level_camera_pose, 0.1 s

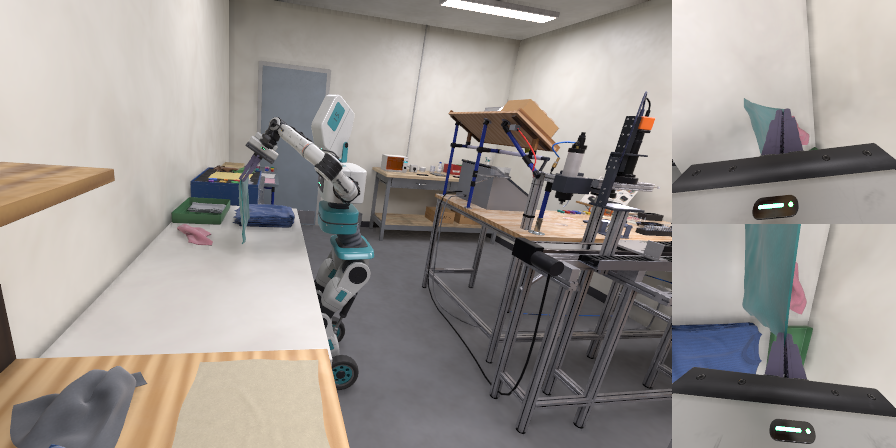R -435 261 1818, -53 85 -8, -83 -53 -14, 3. L -366 259 1410, -52 85 -9, -84 -53 -14, 2. Base. Camera 1455, 3 29 96, 100 -9 0
R391565705447585492417447486003 L408565603448585491416447486002 B500500500

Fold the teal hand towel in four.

R391565705447585492416447486000 L408565603448585491416447486000
